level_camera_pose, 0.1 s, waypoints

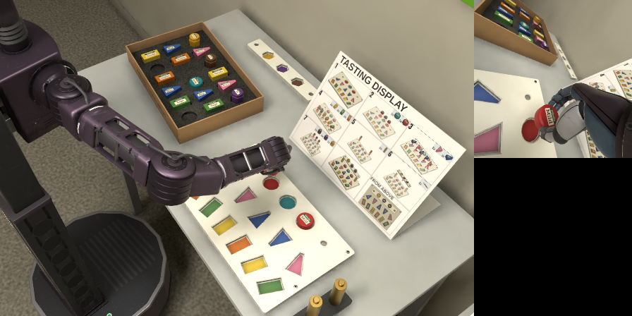R 94 1040 801, 1 100 1, 20 -1 98, 38, tips 13 15 104, 20 66 105, 5 65 105, -9 35 47, -18 35 43. Base. Camera 1119, 0 78 62, 100 0 0
R523760450501600501520499598038t500500500i500500500m500500500r500500500l500500500 B500500500

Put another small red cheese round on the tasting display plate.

R525767449501600500521500598024t501518496i499491499m500492498
